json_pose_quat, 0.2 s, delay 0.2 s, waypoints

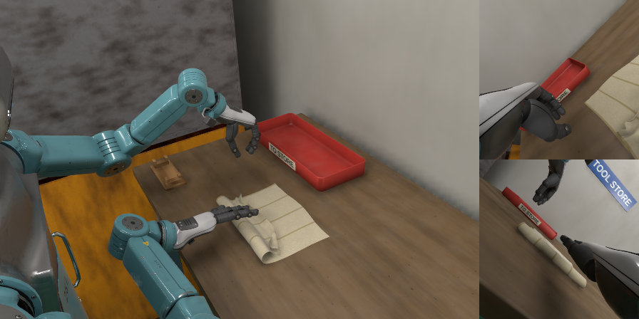R 451 79 884, 47 -1 -88, 88 -1 47, 30, tips 56 103 74, 27 143 97, 5 153 103. L 614 270 980, 0 0 -100, -100 1 0, 20, tips 15 -29 125, 21 -64 125, 4 -64 125. Base. Camera 224 -611 1547, 33 78 -52, 89 -44 -9
{"right": {"position": [0.451, 0.079, 0.884], "rotation": [0.172, 0.689, 0.683, 0.168], "gripper": 0.030, "thumb": [0.056, 0.103, 0.074], "index": [0.027, 0.143, 0.097], "middle": [0.005, 0.153, 0.103]}, "left": {"position": [0.614, 0.270, 0.980], "rotation": [0.001, -0.705, 0.709, 0.001], "gripper": 0.020, "thumb": [0.015, -0.029, 0.125], "index": [0.021, -0.064, 0.125], "middle": [0.004, -0.064, 0.125]}, "base": [0.000, 0.000, 0.000]}

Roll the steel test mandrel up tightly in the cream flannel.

{"right": {"position": [0.451, 0.080, 0.847], "rotation": [0.172, 0.689, 0.684, 0.169], "thumb": [0.056, 0.104, 0.074]}, "left": {"rotation": [0.000, -0.702, 0.712, -0.002], "thumb": [0.015, -0.028, 0.125], "index": [0.021, -0.065, 0.125], "middle": [0.004, -0.065, 0.125]}, "base": [0.000, 0.001, 0.000]}
